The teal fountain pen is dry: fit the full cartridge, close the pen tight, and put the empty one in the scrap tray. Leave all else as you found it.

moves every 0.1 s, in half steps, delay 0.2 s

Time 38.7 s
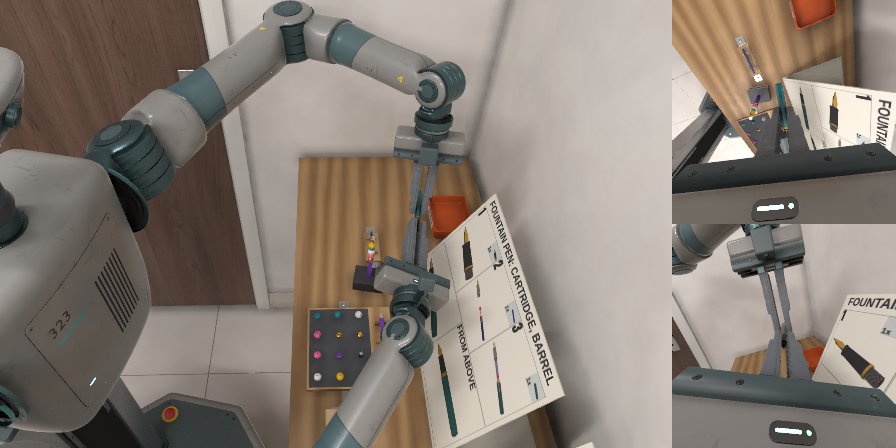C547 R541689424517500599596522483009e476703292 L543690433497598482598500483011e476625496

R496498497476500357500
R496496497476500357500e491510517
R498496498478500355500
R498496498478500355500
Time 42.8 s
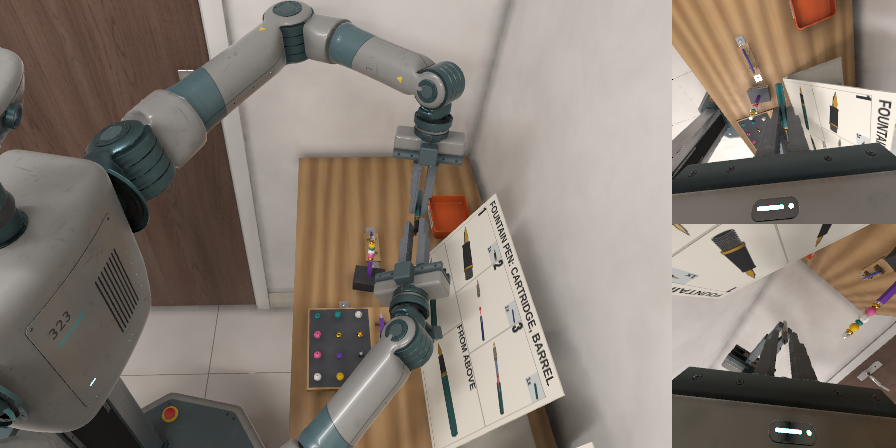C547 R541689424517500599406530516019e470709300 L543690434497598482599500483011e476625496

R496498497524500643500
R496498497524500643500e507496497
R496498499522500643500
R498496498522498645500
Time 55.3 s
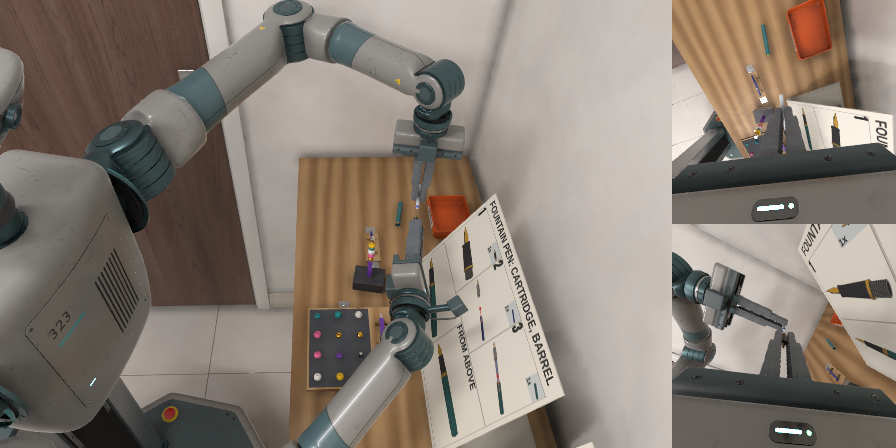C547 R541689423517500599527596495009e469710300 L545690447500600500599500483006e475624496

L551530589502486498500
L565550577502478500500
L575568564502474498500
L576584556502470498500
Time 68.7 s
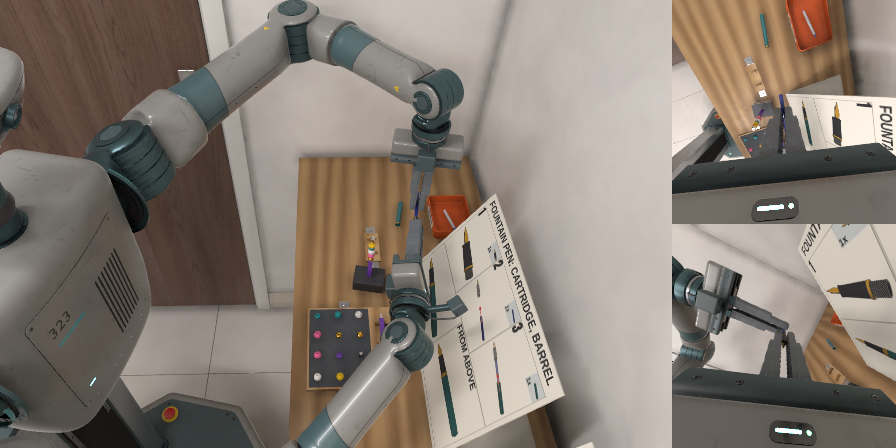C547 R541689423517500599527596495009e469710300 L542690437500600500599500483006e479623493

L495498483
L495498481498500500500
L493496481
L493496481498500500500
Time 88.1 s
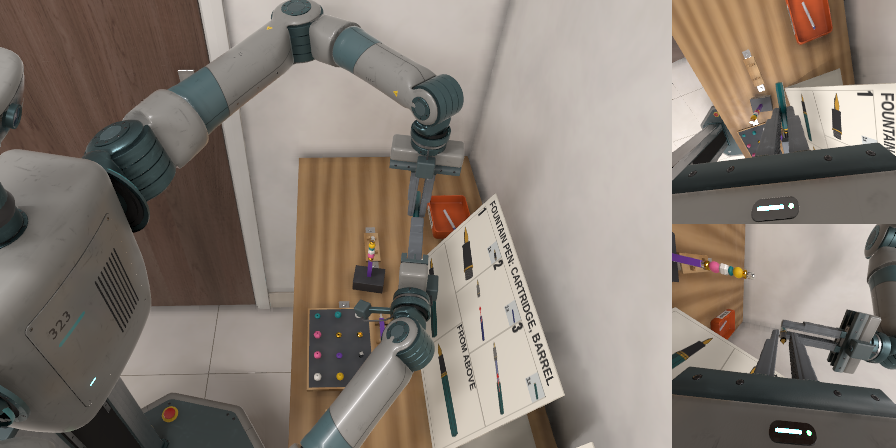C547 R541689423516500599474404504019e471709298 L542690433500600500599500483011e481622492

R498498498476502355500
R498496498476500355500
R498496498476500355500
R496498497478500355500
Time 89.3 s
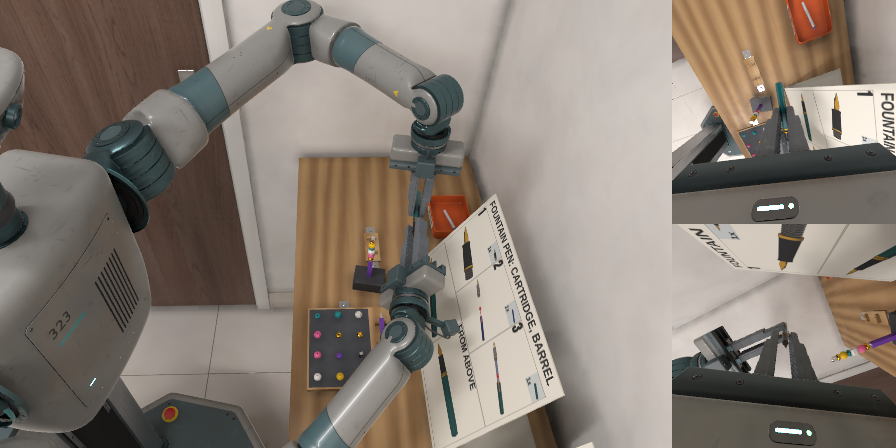C547 R541689423517501599464593506019e469710300 L542690433500600500599500483011e481622492

R498496498485500402500
R496496499493500454500e504494499
R496496499504500527500
R496496499513500585500
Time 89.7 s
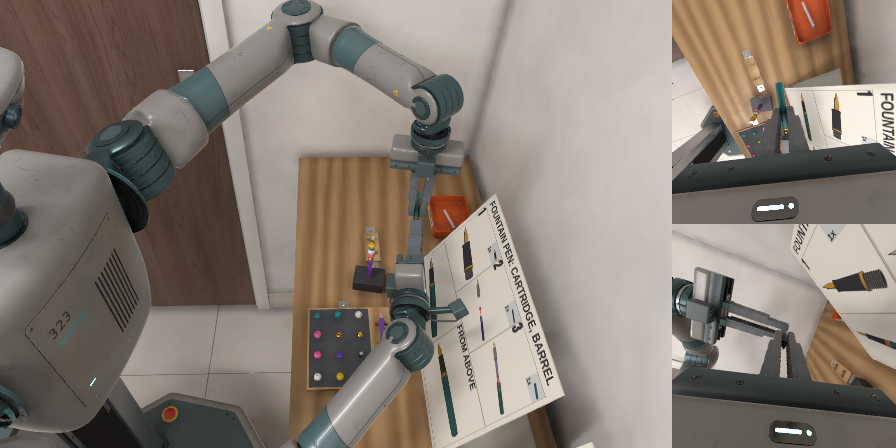C547 R541689423517500599523597496009e469710300 L542690433500600500599500483011e481622492

R496496497519500622500
R496496499523500637500
R496496499524500641500
R498494500524500643500e506496501
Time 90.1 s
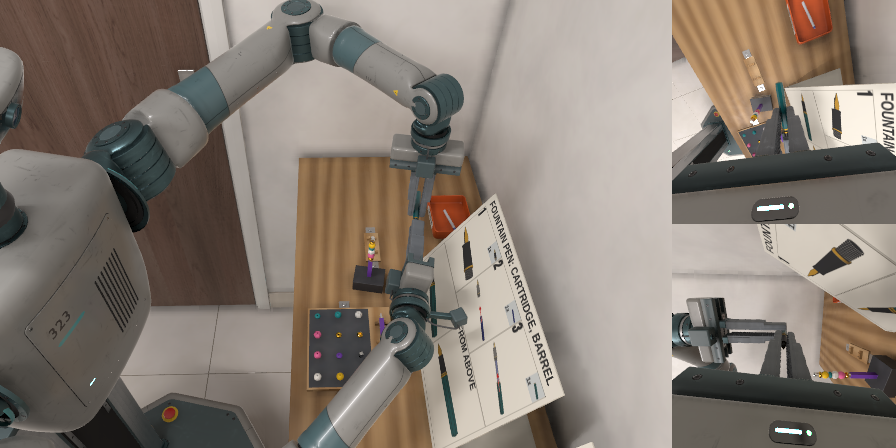C547 R541689422517501599468595505009e469710300 L542690433500600499599500483011e481622492

R498494500524500643500
R498494498524500643500
R498494500526500646500
R498494500526500646500e504494501
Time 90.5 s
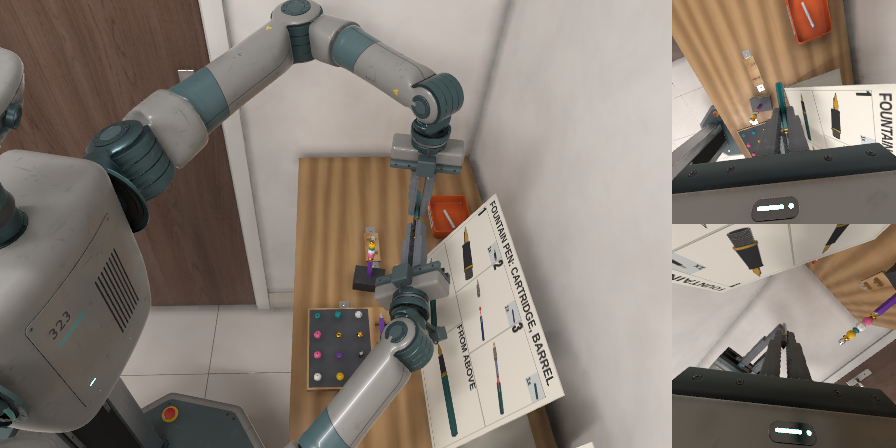C547 R541689423517501599410540515009e470710299 L542690433500600499599499483011e480622492

R498494500526500646500
R498494498524500643500
R500494498524502643500
R500494498524502643500
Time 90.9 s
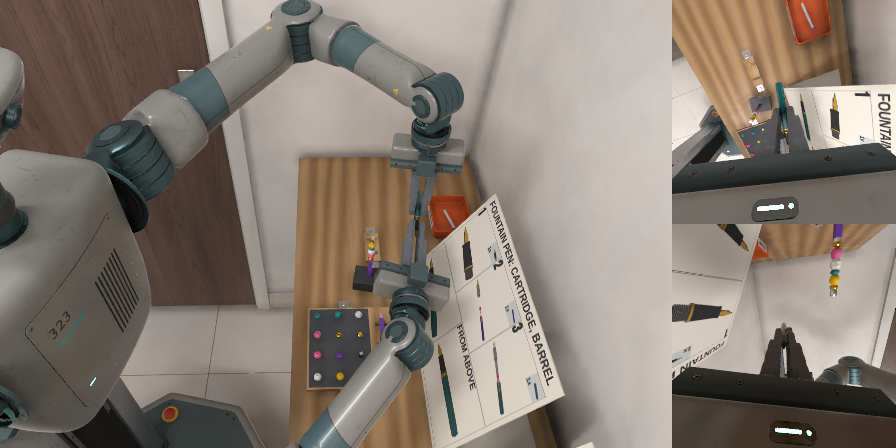C547 R541689423516501599410459515009e470709298 L542690433501600500599499484011e481622492

R500494498526502644500e504496501
R502494498526502644500
R503496496524502645500
R503496496524502645500
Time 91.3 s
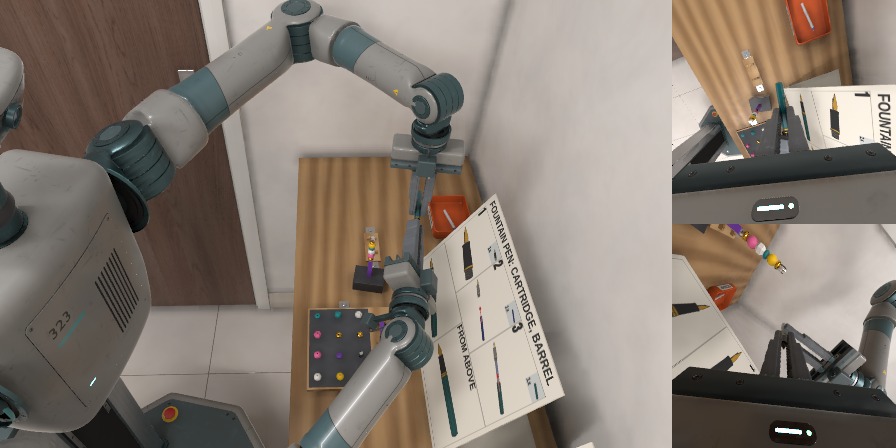C547 R540689423516501599470405506009e471709298 L542690433501600500599499484011e481622492

R503496496524502645500
R502498498524502643500e507494497
R502498498524502643500
R503498496524502643500
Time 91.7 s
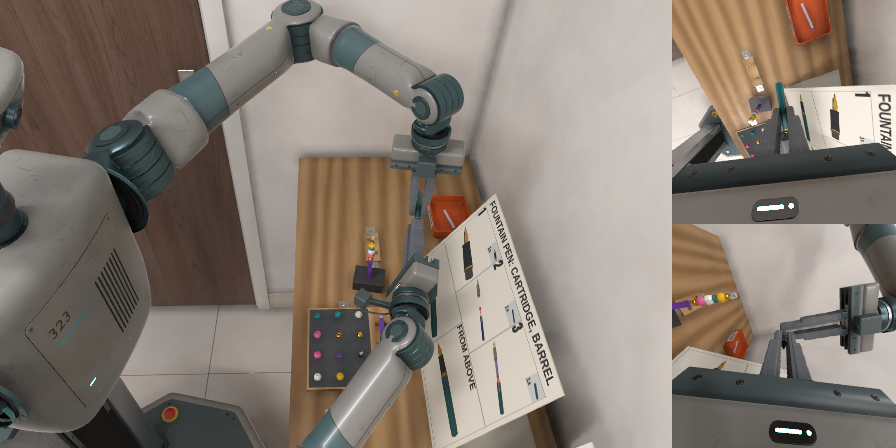C547 R540689423516501599549413493009e472708297 L542690433501600500599499484011e481622492

R503498496524502645500
R503500496524502645500e511488492
R500500498522502645500
R500500498521502637500
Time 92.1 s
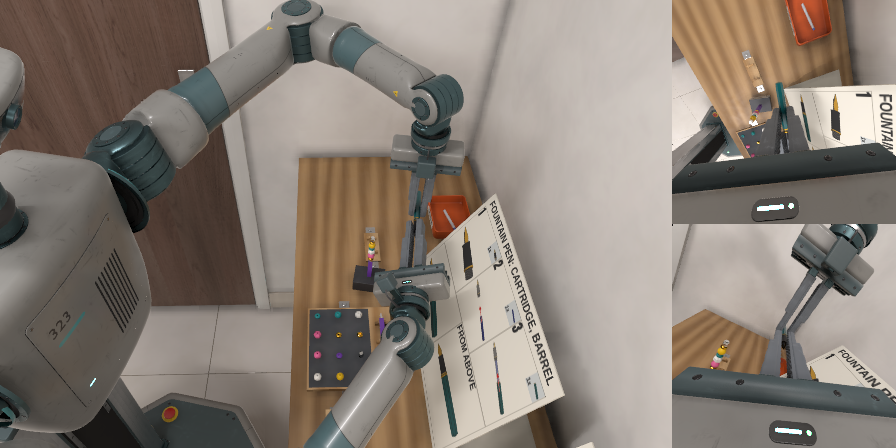C547 R541688423516500599596479484009e474706295 L542690433501600500599499484011e481622492

R500500498515502598500
R498500498510500554500
hold
hold
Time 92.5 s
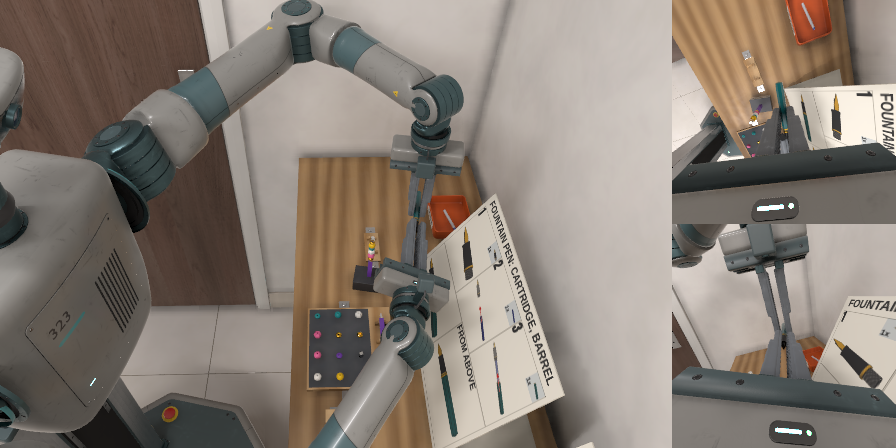C547 R541689423516500599590540485009e475704293 L542690433500600500599500483011e481622492

hold
hold
R498498498500502500514
R498498498497502491510
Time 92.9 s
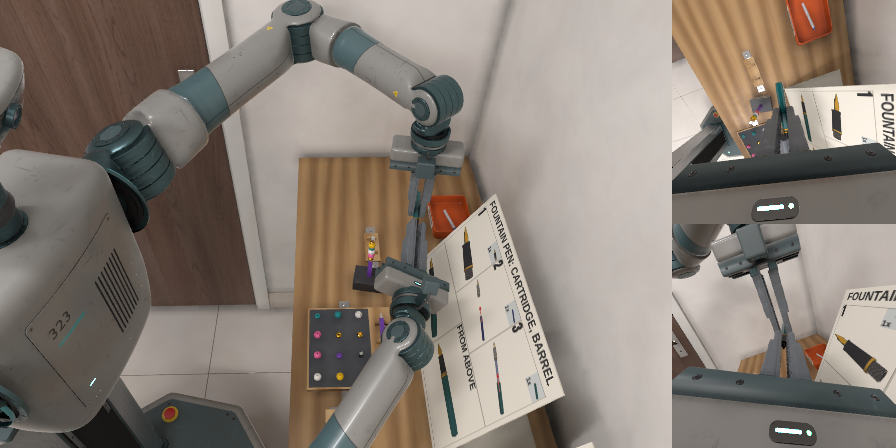C547 R541689423516500599589542485009e475705293 L542690433500600500599500483011e481622492

R498496500491500452500
R498496500486500409500
R496496499481500376500
R496498499479500361500e489510517
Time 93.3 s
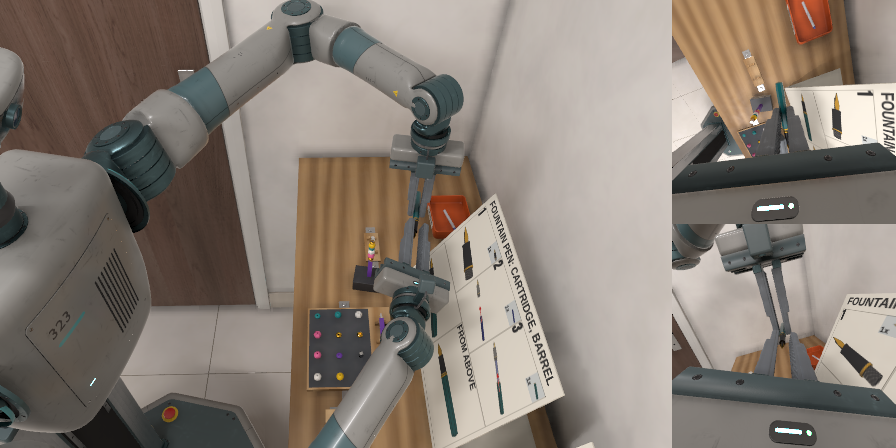C547 R541689423517500599596522483019e475705294 L542690433500600500599500483011e481622492

R496496497478500357500
R496498497476500355500
R496498497476500355500
R498498498476500355500
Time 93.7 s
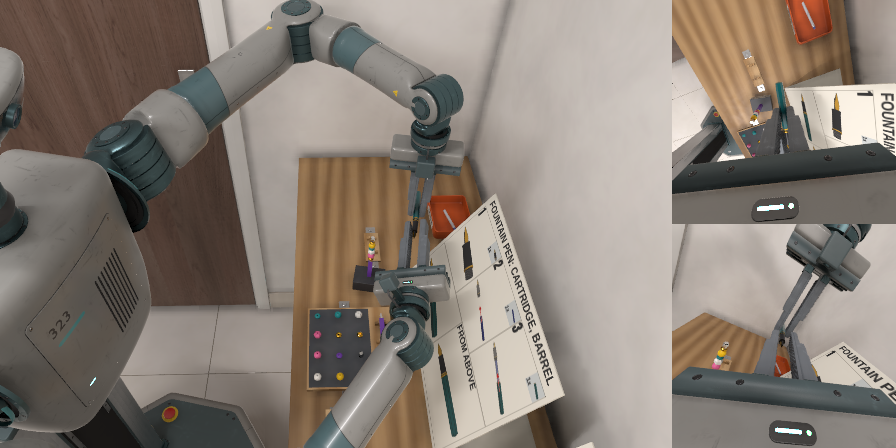C547 R541689423517500599582445486019e473707296 L542690433500600500599500483011e481622492

R498498500476500355500
R498498500476500355500
R496496497478500355500e496502510
R496496497478500357500
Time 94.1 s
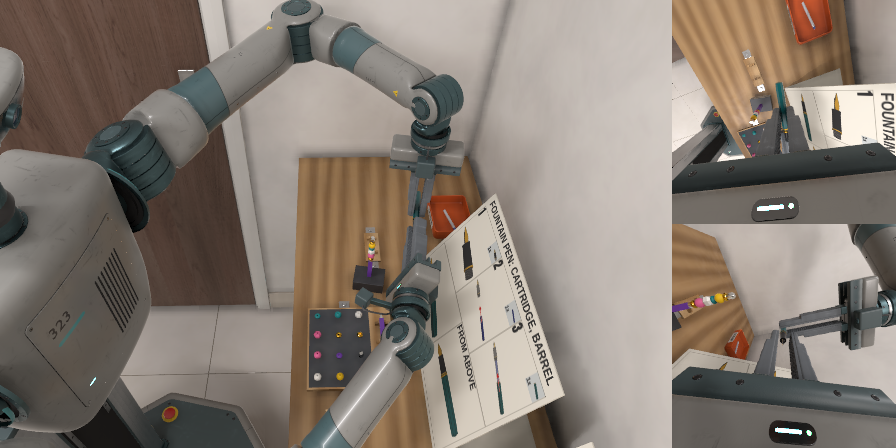C547 R541689423517500599514401498019e471708298 L542690433500600500599500483011e481622492

R496496497478500357500
R498496498476500355500
R498498500476500355500
R498498498476502355500e499500506
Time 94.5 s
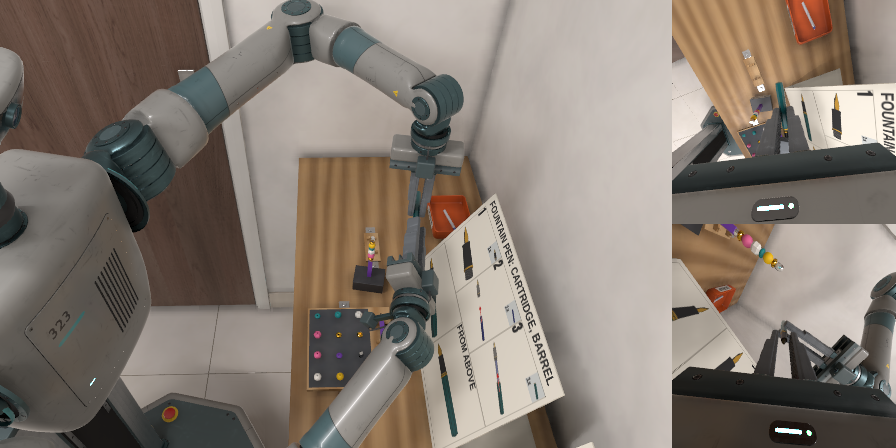C547 R541689423516500599438422510019e470709299 L542690433500600500599500483011e481622492

R496498497478500355500
R496498497478500355500
R496498497478500357500
R498498500476502357500e501500504
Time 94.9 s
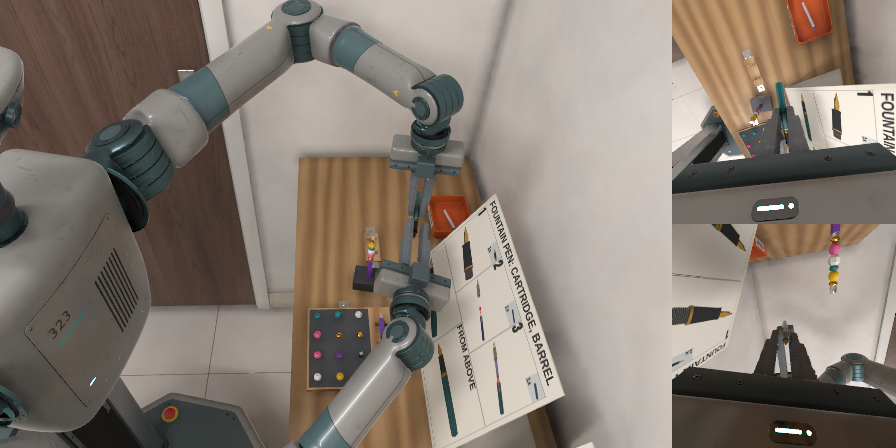C547 R541689423516500599401495516019e470709300 L542690433500600500599500483011e481622492

R498496500476502355500
R498496498476500355500
R496496497476500355500
R496496497478500355500
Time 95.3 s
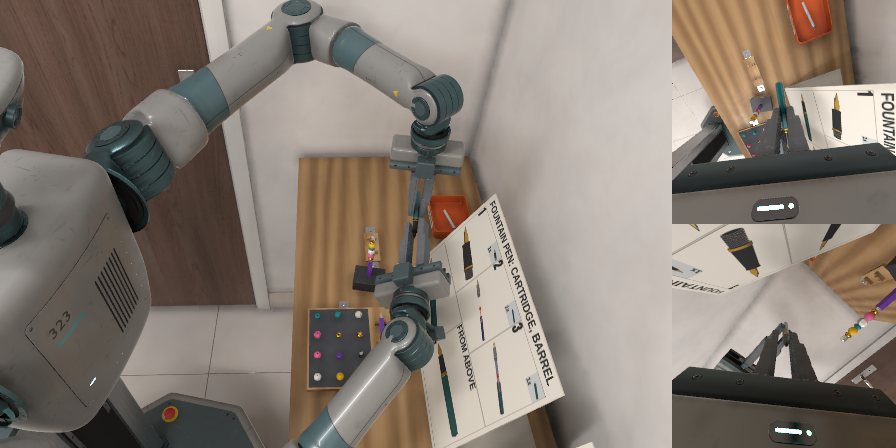C547 R541689423517500599430570512019e470710300 L542690433500600500599500483011e481622492

R496498499478500355500
R498498500479500363481
R498498500485500402500
R498496500493500454500e504494501
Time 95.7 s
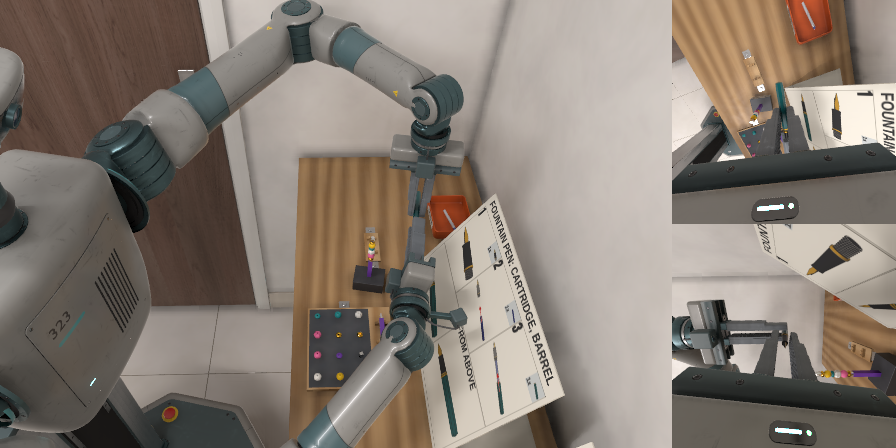C547 R541689423517500599504600499010e469710301 L542690433500600500599500483012e481622492

R498496498504500527500
R498496498513500585500
R498496498521500623500
R498496500523502637500
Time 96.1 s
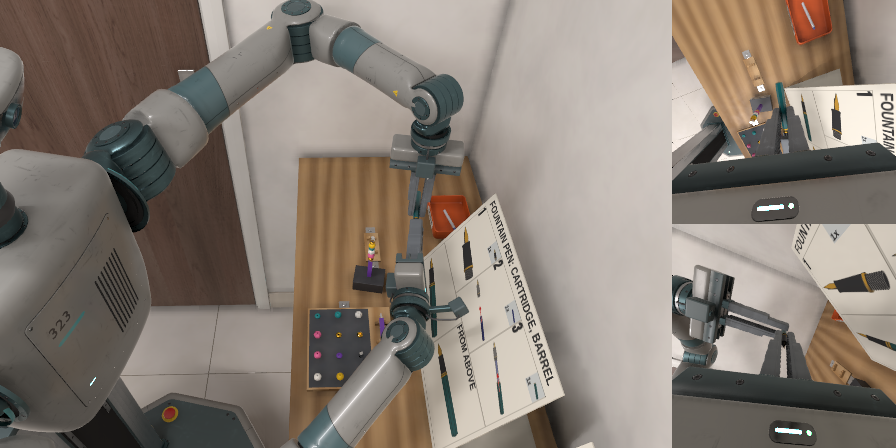C547 R541689423516501599506600498009e469710300 L542690433500600500599500483011e481622492

R496496499524502641500e504498501
R496494499524500643500
R498494500524500643500
R498494498524500643500
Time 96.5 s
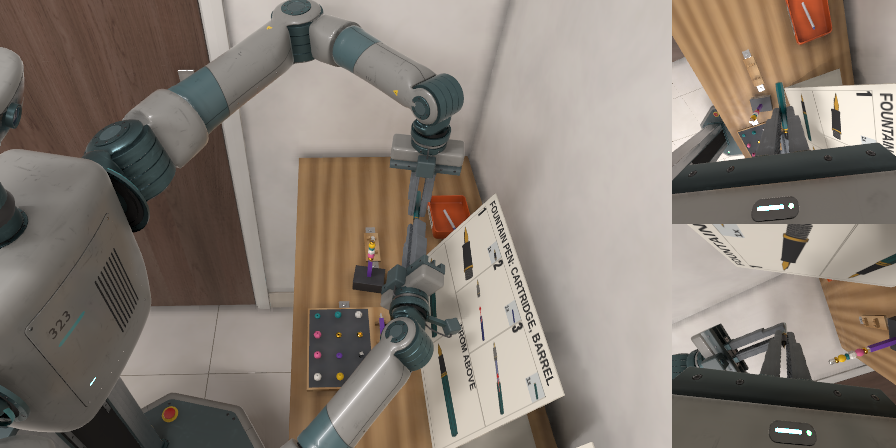C547 R541689423517501599433574511009e469710300 L542690433500600500599500483011e481622492

R498494500524500643500
R498494500526500646500e504496501
R498494500526500646500
R498494498526500646500
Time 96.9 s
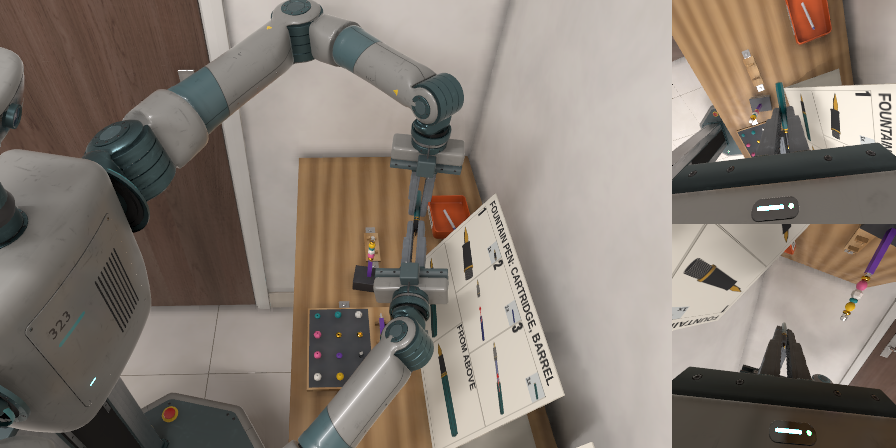C547 R541689423517501599401499517009e470710299 L542690433501600500599499484011e481622492

R500494498524502643500
R500494498524502643500
R500494498524502643500e504494501
R500494498526502644500
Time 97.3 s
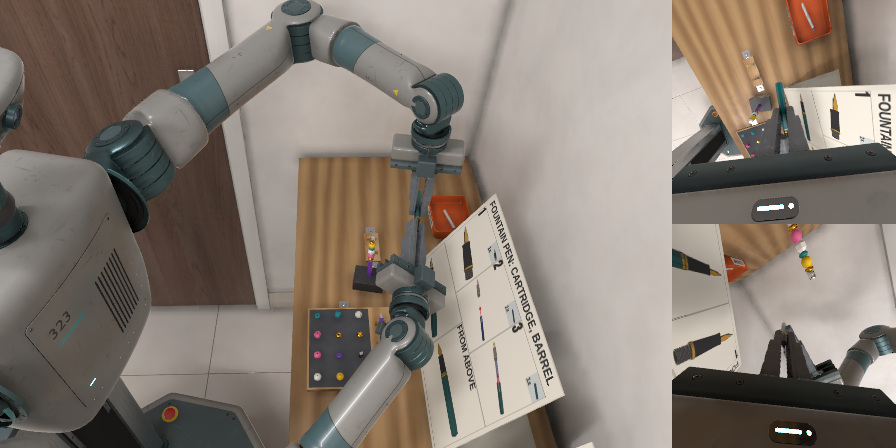C547 R541689423516501599434425512009e471709299 L542690433501600500599499484011e481622492

R502496498526502644500
R502496498524502645500e507494497
R503496496524502645500
R503496496524502643500e509492493
